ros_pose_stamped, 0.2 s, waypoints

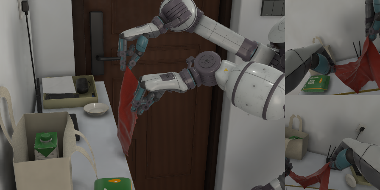R 848 103 1256, 30 16 -94, 94 -23 26, 0, tips 21 50 154, 25 66 156, 9 56 78. L 835 273 1169, 46 -22 -86, -88 -20 -42, 0, tips 22 -49 154, 26 -68 156, 9 -56 78. Camera 1044 1404 1679, -18 -91 -37, -98 19 1
right_pose: {position: {x: 0.8477, y: 0.1031, z: 1.2557}, orientation: {x: 0.765, y: 0.621, z: 0.171, w: 0.031}}
right_gripper: {position: 0.0000}
right_thumb: {thumb_x: 0.0207, thumb_y: 0.0498, thumb_z: 0.1541}
right_index: {index_x: 0.0248, index_y: 0.0662, index_z: 0.1555}
right_middle: {middle_x: 0.0086, middle_y: 0.0557, middle_z: 0.0782}
left_pose: {position: {x: 0.8351, y: 0.2727, z: 1.1694}, orientation: {x: -0.731, y: 0.630, z: -0.255, w: 0.070}}
left_gripper: {position: 0.0000}
left_thumb: {thumb_x: 0.0220, thumb_y: -0.0489, thumb_z: 0.1545}
left_index: {index_x: 0.0259, index_y: -0.0676, index_z: 0.1560}
left_middle: {middle_x: 0.0086, middle_y: -0.0555, middle_z: 0.0785}

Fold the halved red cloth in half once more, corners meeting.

right_pose: {position: {x: 0.8437, y: 0.1043, z: 1.2157}, orientation: {x: 0.637, y: 0.741, z: 0.205, w: -0.041}}
right_gripper: {position: 0.0003}
right_thumb: {thumb_x: 0.0227, thumb_y: 0.0697, thumb_z: 0.1464}
right_index: {index_x: 0.0279, index_y: 0.0457, index_z: 0.1477}
right_middle: {middle_x: 0.0086, middle_y: 0.0551, middle_z: 0.0786}
left_pose: {position: {x: 0.8399, y: 0.2987, z: 1.2034}, orientation: {x: -0.641, y: 0.753, z: -0.126, w: 0.083}}
left_thumb: {thumb_x: 0.0233, thumb_y: -0.0709, thumb_z: 0.1466}
left_index: {index_x: 0.0284, index_y: -0.0469, index_z: 0.1480}
left_middle: {middle_x: 0.0086, middle_y: -0.0550, middle_z: 0.0790}
